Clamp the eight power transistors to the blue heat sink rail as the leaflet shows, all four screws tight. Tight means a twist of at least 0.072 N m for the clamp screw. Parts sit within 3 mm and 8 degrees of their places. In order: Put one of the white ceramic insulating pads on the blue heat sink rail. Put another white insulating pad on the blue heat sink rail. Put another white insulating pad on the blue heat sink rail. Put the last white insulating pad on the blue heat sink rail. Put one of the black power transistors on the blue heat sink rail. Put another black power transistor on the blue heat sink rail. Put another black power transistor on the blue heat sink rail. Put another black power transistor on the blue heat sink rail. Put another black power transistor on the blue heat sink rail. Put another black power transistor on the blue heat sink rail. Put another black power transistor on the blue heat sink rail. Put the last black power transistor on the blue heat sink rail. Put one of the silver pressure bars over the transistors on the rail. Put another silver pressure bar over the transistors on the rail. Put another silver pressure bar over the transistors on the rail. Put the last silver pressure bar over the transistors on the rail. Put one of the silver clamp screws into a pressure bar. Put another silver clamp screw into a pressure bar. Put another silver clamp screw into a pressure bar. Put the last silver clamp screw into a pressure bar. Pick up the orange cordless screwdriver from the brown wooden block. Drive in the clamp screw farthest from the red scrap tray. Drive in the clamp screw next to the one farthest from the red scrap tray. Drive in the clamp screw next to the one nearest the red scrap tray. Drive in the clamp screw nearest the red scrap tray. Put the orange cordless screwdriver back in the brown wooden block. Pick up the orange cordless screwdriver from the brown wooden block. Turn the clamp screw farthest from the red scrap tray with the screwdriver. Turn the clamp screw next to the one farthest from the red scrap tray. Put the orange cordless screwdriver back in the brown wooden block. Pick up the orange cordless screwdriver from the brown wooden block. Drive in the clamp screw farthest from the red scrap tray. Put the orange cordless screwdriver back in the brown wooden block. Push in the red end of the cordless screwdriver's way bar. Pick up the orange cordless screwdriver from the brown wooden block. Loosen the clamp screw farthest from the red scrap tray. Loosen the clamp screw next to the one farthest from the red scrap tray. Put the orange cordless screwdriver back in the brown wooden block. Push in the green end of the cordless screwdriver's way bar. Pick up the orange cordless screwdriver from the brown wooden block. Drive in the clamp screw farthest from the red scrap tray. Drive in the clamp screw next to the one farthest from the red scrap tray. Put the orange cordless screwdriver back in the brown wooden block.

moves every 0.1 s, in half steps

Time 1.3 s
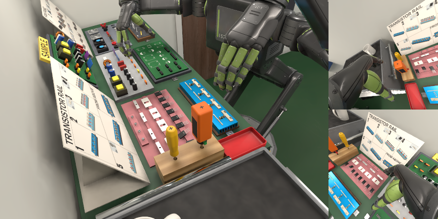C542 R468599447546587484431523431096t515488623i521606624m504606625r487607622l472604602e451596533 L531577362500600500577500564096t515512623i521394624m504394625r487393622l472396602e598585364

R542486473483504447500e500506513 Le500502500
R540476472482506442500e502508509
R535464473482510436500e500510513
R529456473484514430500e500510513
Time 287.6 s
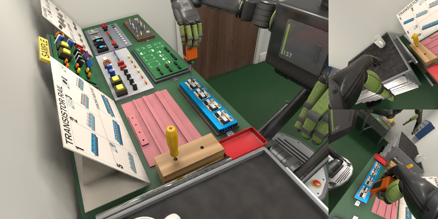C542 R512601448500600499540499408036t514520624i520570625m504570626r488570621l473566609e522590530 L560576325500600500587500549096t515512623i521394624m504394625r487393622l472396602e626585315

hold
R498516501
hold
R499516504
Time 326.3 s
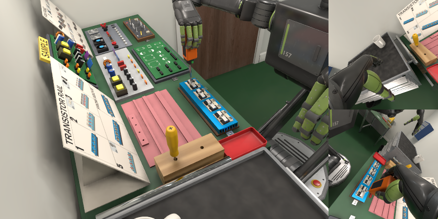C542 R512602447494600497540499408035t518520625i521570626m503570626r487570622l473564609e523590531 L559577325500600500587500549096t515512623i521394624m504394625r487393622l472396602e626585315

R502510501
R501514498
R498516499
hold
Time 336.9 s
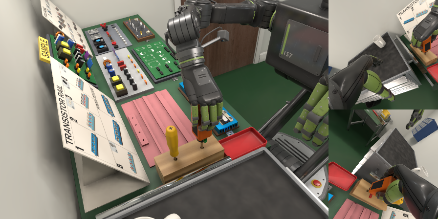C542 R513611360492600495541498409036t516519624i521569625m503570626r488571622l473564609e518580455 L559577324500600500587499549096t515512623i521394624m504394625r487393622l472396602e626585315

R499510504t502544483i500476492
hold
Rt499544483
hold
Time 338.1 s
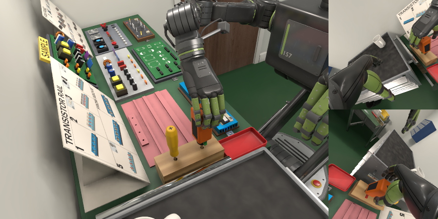C542 R514603360492600495541498409073t516501624i522591625m504589626r487590622l471589609e518578454 L559577325500600500587500549096t515512623i521394624m504394625r487393622l472396602e626585315

R511422526500506500500i499508500l501508498
R522436553500516500500m500503500e494458555
R532456574500528500500t500501500l500503499
R537472584500534500500
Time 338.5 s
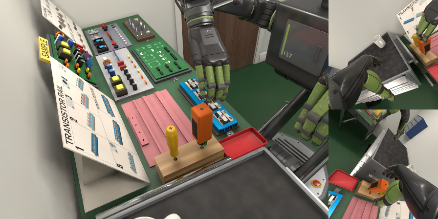C542 R519591372491600496526498404080t515499624i521595625m504594625r487595622l472595607e517569465 L559577325500600500587500549096t515512623i521394624m504394625r487393622l472396602e625585315

R540482587500534500500
R542490590501534498500
R541494594501534498500e507472594
R539494593501534498500e515472590
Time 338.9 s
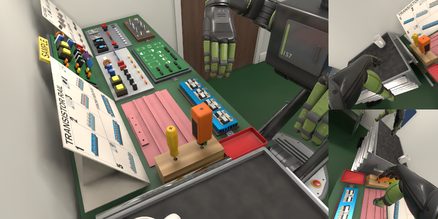C542 R528589392490599498500498400080t515500624i521595625m504594625r487595622l472596607e517563486 L559577324500600500587500549096t515512623i521394624m504394625r487393622l472396602e626585315

R538494587501534498500e516476578
R533496571500528500500
R525496549502520501500
R513498525502510499500
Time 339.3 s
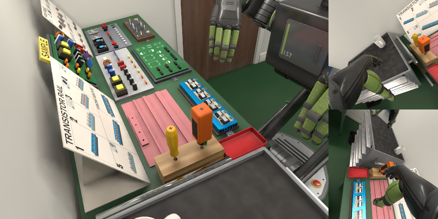C542 R534588405490599499481497402080t515500624i521595625m504594625r487595622l472596607e520559500 L559577325500600500587500549096t515512623i521394624m504394625r487393622l472396602e626585315

R506498508
hold
hold
R491496481500496500500
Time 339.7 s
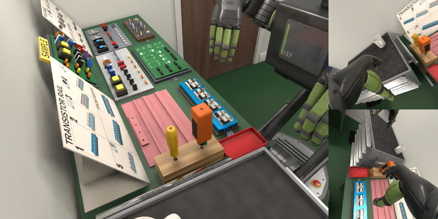C542 R534588405491600500482498402080t515500624i521595625m504594625r487595622l472596607e521559500 L559577325500600500587500549096t515512623i521394624m504394625r487393622l472396602e626585315

R482496457500490500500
R475498438501478496500
R471498429501468496500
R468498426501466496500
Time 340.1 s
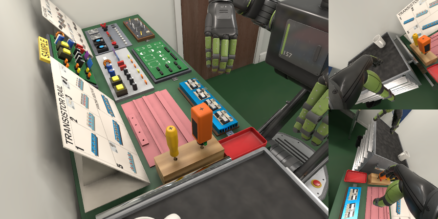C542 R528588391493600500500500400080t515500624i521595625m504594625r487595622l472596607e518562488 L559577324500600500587500549096t515512623i521394624m504394625r487393622l472396602e626585315

R468498428499466496500e495520421
R468500426499466496500
R468500426501466496500
R466502427501466496500
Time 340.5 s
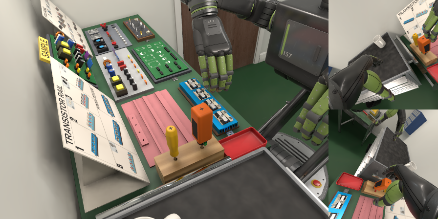C542 R520589371498600500529500404080t515500624i521595625m504594625r487595622l472596607e519568463 L559577325500600500587500549096t515512623i521394624m504394625r487393622l472396602e626585315

R463502430501468496500
R467508442499476496500
R476514455499484498500
R485510474
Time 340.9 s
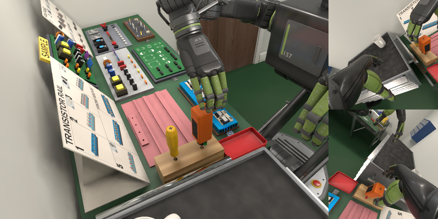C542 R514591361501600500542500409080t515500624i521595625m504594625r487595622l472596607e525571448 L559577324500600500587500549096t515512623i521394624m504394625r487393622l472396602e625585315

R494502492499498502500
hold
hold
R501498504
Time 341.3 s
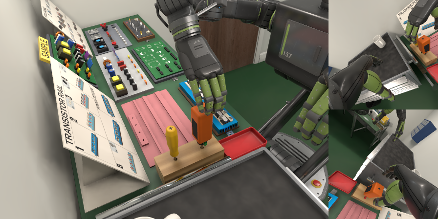C542 R514591360500600500542500409080t515500624i521595625m504594625r487595622l472596607e526571445 L559577325500600500587500549096t515512623i521394624m504394625r487393622l472396602e625585315

hold
R501506504t500505500i500495500m500495500r500496500l501496502
R499524504500496500500
R499542504t500501500i500499500m501500500r500496500
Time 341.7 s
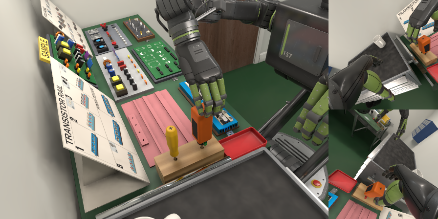C542 R514595361500600500544500410072t515504624i521590625m504590625r487592622l473592608e525573446 L559577325500600500587500549096t515512623i521394624m504394625r487393622l472396602e625585315

R501554504t500507500i500498500m500499500e478526518
R501558504t500501500i500499500e478530518
R501554504m500498500e481532513
R501546502e488526513
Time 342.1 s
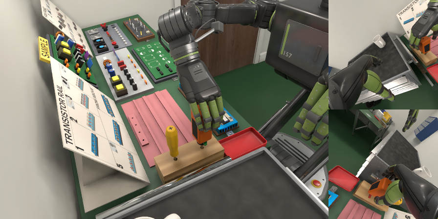C542 R514608361500600500544500410070t515505624i521590625m504590625r487590622l473592608e520579450 L559577325500600500587500549096t515512623i521394624m504394625r487393622l472396602e626585315

R501534502
R503518503
hold
R501500504
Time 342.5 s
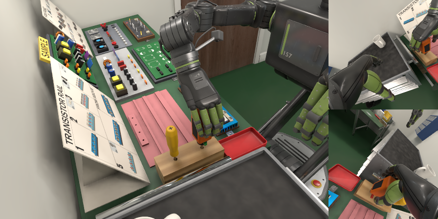C542 R514612361500600500544500410070t515505624i521590625m504590625r487590622l473592608e519582451 L559577325500600500587500549096t515512623i521394624m504394625r487393622l472396602e626585315

hold
hold
Rt500506500i500495500m500495500r500496500l500493501
hold
Ri500496500m500495500r500496500l500494500
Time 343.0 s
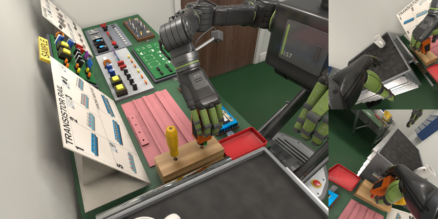C542 R514612361500600500544500410062t515509624i521586625m504586625r488587622l473586609e519582451 L559577325500600500587500549096t515512623i521394624m504394625r487393622l472396602e626585315

Rt500505500i500495500m500495500r500495500l500495500
Ri500495500m500495500r500495500l500495500
Rt500504500i500495500m500495500r500495500l500495500
Rt500504500i500495500m500495500r500495500l500495500
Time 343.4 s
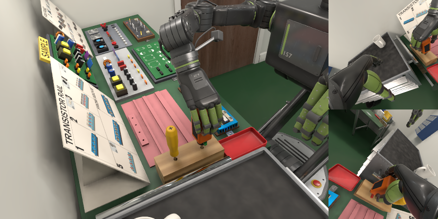C542 R514612361500600500544500410051t515514624i521580625m504580626r488582622l473579609e519582451 L559577325500600500587500549096t515512623i521394624m504394625r487393622l472396602e626585315

Rt500504500i500495500m500495500r500495500l500495500
Rt500504500i500495500m500495500r500495500l500495500
Rt500504500i500495500m500495500r500495500l500495500
Rt500504500i500495500m500495500r500494500l500495500
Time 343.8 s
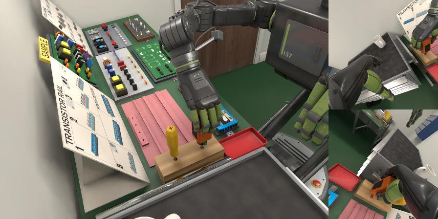C542 R514612361500600500544500410041t515518624i521574626m504574626r488575622l473573609e519582451 L559577325500600500587500549096t515512623i521394624m504394625r487393622l472396602e626585315

Rt500499500i500494500m500498500r500494500l500495500
Rt500511498i500494499m500497499r500494500l500498500
Rt502528493i500488497m500494498r500496499
Rt504542485i500481494m500490496r500494498
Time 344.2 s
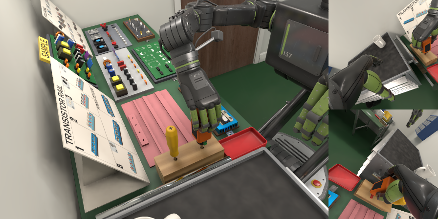C542 R514612361500600500544500410037t516519624i521571626m504571625r487571622l473569609e519582451 L559577325500600500587500549096t515512623i521394624m504394625r487393622l472396602e626585315

Rt504541484i499479493m500489496
Rt503542484i499476493m500486496l500498500
R501486502t502541484i499476492
R501458504i500475492
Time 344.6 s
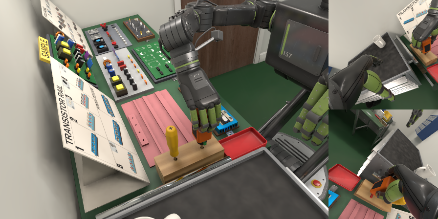C542 R514611361500600500544500410035t517521624i520572626m503571625r487570622l473568609e519582451 L559577325500600500587500549096t515512623i521394624m504394625r487393622l472396602e626585315

R500426506
R501400511
R498402527
R497436560500504500500e489468549
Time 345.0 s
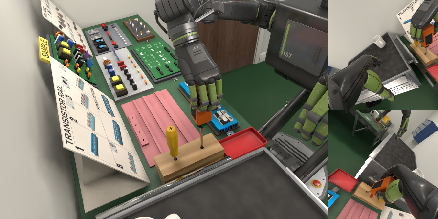C542 R513592364500600500544500410035t517521624i521572625m503571625r487570622l473567609e521571453 L560577324500600500587500549096t515512623i521394624m504394625r487393622l472396602e626585315

R494470582500512500500t500541483e463486587
R494486575500524500500e466492590
R498490556500534500500e479490575
R501492546500538500500e487488569
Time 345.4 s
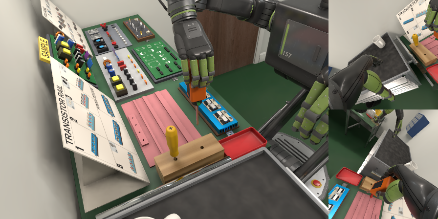C542 R512589378500600500528500404035t517521624i521572625m503571626r487570622l473567609e516570468 L559577325500600500587500549096t515512623i521394624m504394625r487393622l472396602e625585315

R501494544500538500500e492486567
R498494549500538500500e497486566
R497494551500538500500e500486563
R497496551500538500500e504486557
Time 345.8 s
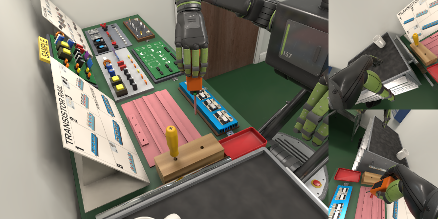C542 R512589388500600500499500400035t516521624i521572625m503571626r487570622l473567609e515567483 L559577324500600500587500549096t515512623i521394624m504394625r487393622l472396602e626585315

R498496549500538500500e507484554
R500496548500538500500e510484551
R500494548500538500500t499541484m502487495r501494499
R499498550500538500500
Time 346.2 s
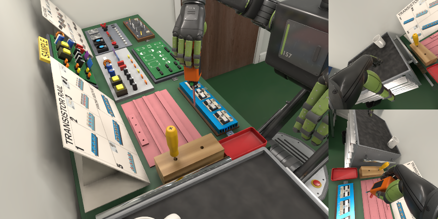C542 R511589398500600500470500405035t516521624i521572625m503571626r487570622l473567609e517564495 L559577325500600500587500549096t515512623i521394624m504394625r487393622l472396602e626585315

R497500551500538500500
R497500551500538500500
R498498549502538501500
R500498548502538501500
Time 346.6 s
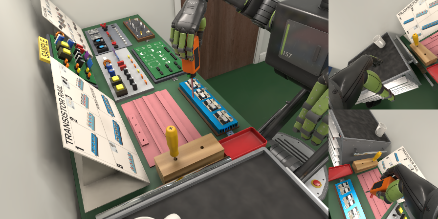C542 R510590409500600500444500417036t515521624i521571625m505572626r487571622l473567609e520562504 L559577325500600500587500549096t515512623i521394624m504394625r487393622l472396602e626585315

R500498548500538500500e517486532
R499500550500538500500e518486531
R499502550500538500500e515490526
R502502549502538501500e512492522
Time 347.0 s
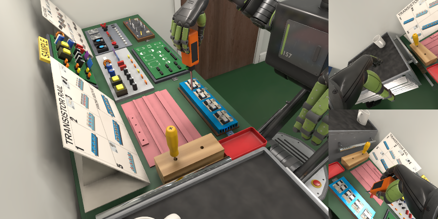C542 R510591420500600499422499438036t515521624i521571625m505572626r487571622l473567609e524559511 L559577325500600500587500549096t515512623i521394624m504394625r487393622l472396602e626585315

R503502547502538501500e511492518
R501504546500538500500e511494518
R500506548500538500500e511496520
R502508549502536499500t502541484i499476493r501492498e512494516
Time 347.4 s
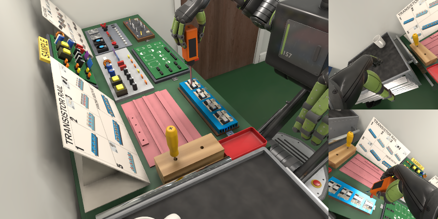C542 R510592430500600499407499463036t514521624i521571625m505571626r487571622l473567609e526559515 L559577325500600500587500549096t515512623i521394624m504394625r487393622l472396602e626585315

R504508547502538499500
R506508543502538501500
R506512542500532500500
R508522544500520500500
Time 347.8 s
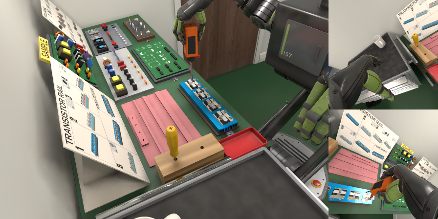C542 R511595440500600499401500489036t515521624i521571626m505571626r487571622l473567609e528558519 L559577325500600500587500549096t515512623i521394624m504394625r487393622l472396602e625585315

R507522540502508501500
R504510522
hold
R502496501500500500500
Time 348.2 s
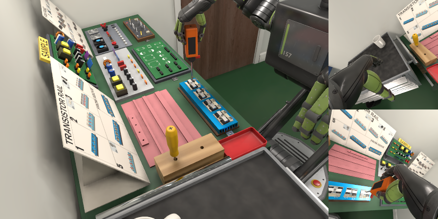C542 R512599445500600500400500493036t515521624i521571626m505571626r487571622l473567609e528561522 L559577325500600500587500549096t515512623i521394624m504394625r487393622l472396602e625585315

Rt503541483
R502498501502500501500
R499500498506500500500
R497502497509500498500
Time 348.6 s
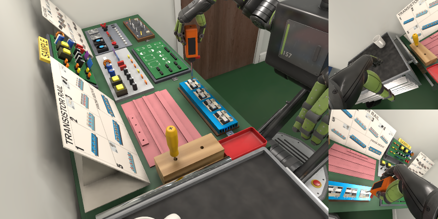C542 R511599445500600502400500493036t515521624i521571626m505571626r488571622l473567609e528560521 L559577325500600500587500549096t515512623i521394624m504394625r487393622l472396602e625585315

R499504498
R500502500
hold
hold
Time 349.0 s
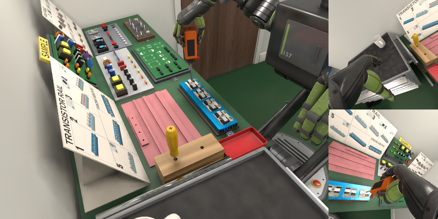C542 R511600444501600504400501493036t515521624i521571626m505571626r488571622l473567609e528560520 L559577325500600500587500549096t515512623i521394624m504394625r487393622l472396602e625585315

hold
hold
R502500501
R501502502
R503504503t504541484i499476492
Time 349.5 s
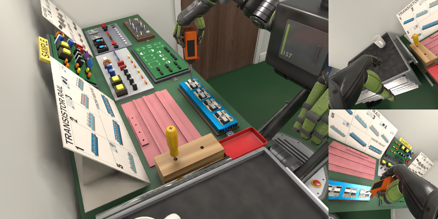C542 R511601444501600504400501493036t515521624i521571626m505571626r488571622l473567609e527560520 L559577325500600500587500549096t515512623i521394624m504394625r487393622l472396602e625585315

R504506501
R502508501
R502508501
R503510503
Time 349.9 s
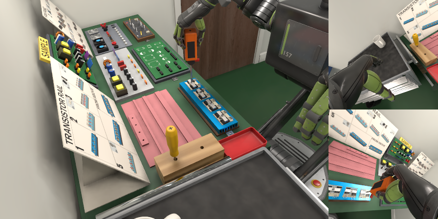C542 R511602444500600504400500493035t516521624i522571626m505571625r488570622l473567609e527561520 L559577325500600500587500549096t515512623i521394624m504394625r487393622l472396602e625585315

R501512502
hold
hold
R498512506
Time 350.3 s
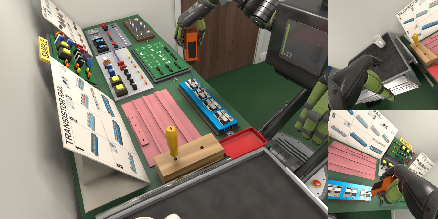C542 R511602444500600504400500492036t512520624i522570625m505571625r488572622l473567609e527561520 L560577325500600500587500549096t515512623i521394624m504394625r487393622l472396602e625585315

R498512506t508543483i498479493m499487496r501492498
Rt512544483i498482494m499488496
Rt517544484i498484495m499488497r500491498
Rt520545484r499491498
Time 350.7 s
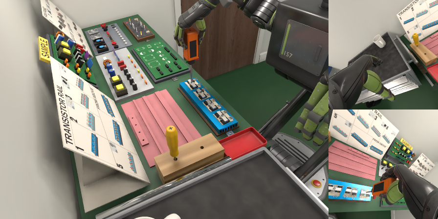C542 R511603444500600504400500491035t505519623i521567624m505571625r489575622l473567609e527561521 L560577324500600500587500549096t515512623i521394624m504394625r487393622l472396602e626585315

Rt520545483
R500510506501502498500
R503510505500488500500t520545483
R503510505500474500500e505516526
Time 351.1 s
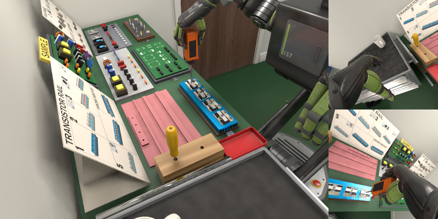C542 R511602444499600504401500486036t508519624i521568625m505571625r488574622l473567609e527562522 L560577325500600500587500549096t515512623i521394624m504394625r487393622l472396602e625585315

R505510506501468498500t519545482i499482494e505522531
R505510506501466498500e505526531
R505510504501464498500t513543483i499478493m500487496r500493498
R507510504502464501500
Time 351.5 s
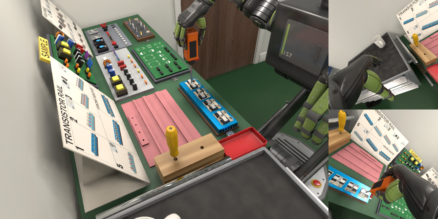C542 R512602445499600503408500460035t520522624i520572625m504571625r488570621l473567609e529567529 L559576325500600500587500549096t515512623i521394624m504394625r487393622l472396602e625585315

R507510504502464501500t507540484i500475493
R506510506501464498500t503540484i500474492
R505510506501462498500t499539484r500498500
R505510506501462498500
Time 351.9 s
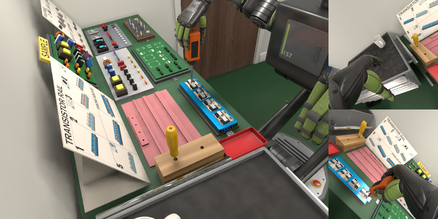C542 R513602445497600503423499436033t527523624i519573625m503569625r488566620l473567609e530573534 L560577325500600500587500549096t515512623i521394624m504394625r487393622l472396602e625585315

R505510506501462498500t494538485i501473492r500498500
R504508507502464499500
R503508505502476499500t493538485r500498500
Rt491538485r500498500
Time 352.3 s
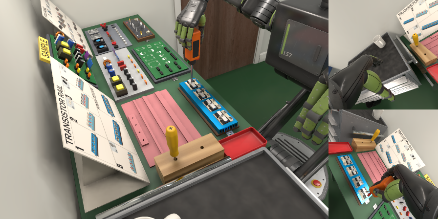C542 R513602446496600502440499420032t527524624i519573625m503569625r488564620l473567609e531577537 L559577325500600500587500549096t515512623i521394624m504394625r487393622l472396602e625585315

hold
Rt489538485r500498500
R503510503501496498500t488538485
R503510505501482498500t487538484r500497500
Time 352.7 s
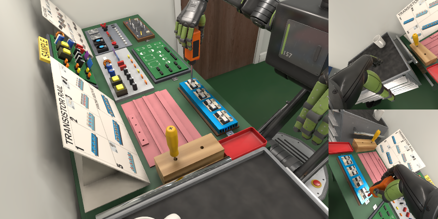C542 R514603446496600501442499419032t526524624i519573625m503569625r488564621l473567609e531578538 L560577325500600500587500549096t515512623i521394624m504394625r487393622l472396602e625585315

R502510507503468497500e506512514
R504508507503460497500t485538484i502472491r500497499
R504508507502458499500t483537484
R504508507502456499500
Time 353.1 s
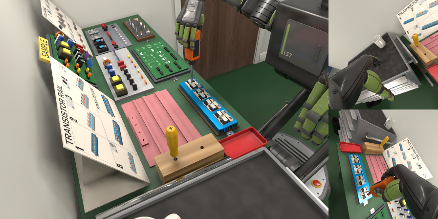C542 R514603446496600501462500408027t528527623i522569625m501570625r487562620l473567609e532580539 L559577325500600500587500549096t515512623i521394624m504394625r487393622l472396602e626585315

R504506507501458498500t481534485i499478493m504486495r501497499
R503506505501472498500
Ri498481494m505484495r501496499
hold
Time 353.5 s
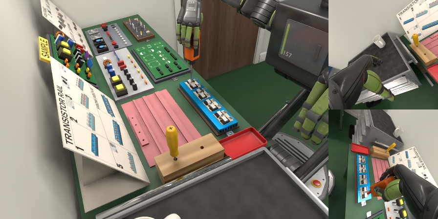C542 R514603447496600500478499402025t529529623i523567625m501570625r488562620l473567609e532582540 L559577325500600500587500549096t515512623i521394624m504394625r487393622l472396602e626585315

hold
hold
hold
R502506501502510499500
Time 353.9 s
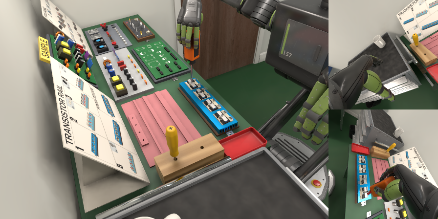C542 R514603447496600500479499402025t528528623i523567625m501571625r488563621l473567609e532582540 L559576325500600500587500549096t515512623i521394624m504394625r487393622l472396602e626585315

R501506498502526499500
R501506498502532499500
R499508498501534498500i497484494r502493498
R498508499501534498500i497486495
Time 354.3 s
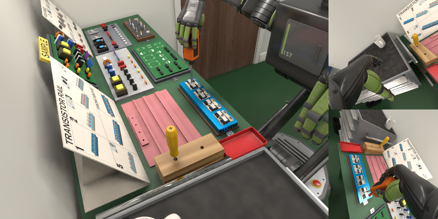C542 R514603446496600501456499410028t520525624i523564624m502572626r487567622l473567609e531580539 L560576325500600500587500549096t515512623i521394624m504394625r487393622l472396602e626585315

R498508499502536499500e500482494
R498508499502536499500e498480491
R500508500501536498500t493537485i498489496m503482494r502488496l498500500e497482489
R498508499501536498500i498491497l499498500
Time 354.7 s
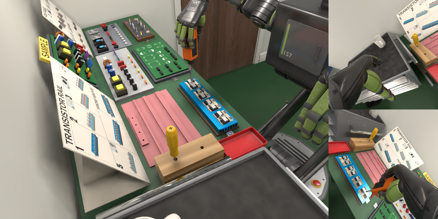C542 R513603446496600502433499425029t510523624i523561624m503573626r488572622l472568609e531576537 L560576325500600500587500549096t515512623i521394624m504394625r487393622l472396602e625585315

R498506499501534498500
R500506500501522498500t501538485i498494497m502483494r501487496l501497500
hold
Rt505538486i498495498r500487496
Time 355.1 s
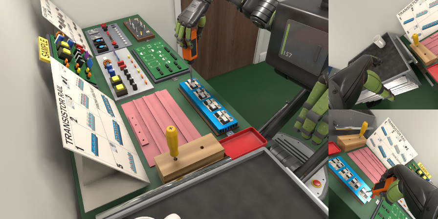C542 R513603446497600502422499437029t506523623i523560623m505573626r489574622l470568610e530573535 L559577325500600500587500549096t515512623i521394624m504394625r487393622l472396602e625585315

hold
R501506502502500499500t507538486r501488496l502499500
R502502501
R502500501t507538486
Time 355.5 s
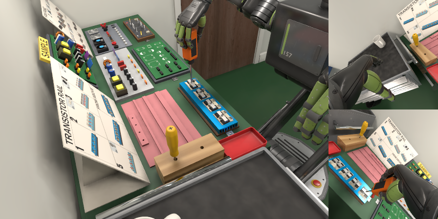C542 R513603446497600503422500437029t508523623i523561624m505574626r488574621l470567610e530573534 L559577325500600500587500549096t515512623i521394624m504394625r487393622l472396602e625585315

R499496502t508538486
R499492504
R499486502500500500500t507538485i497492497l502500499
R500480500
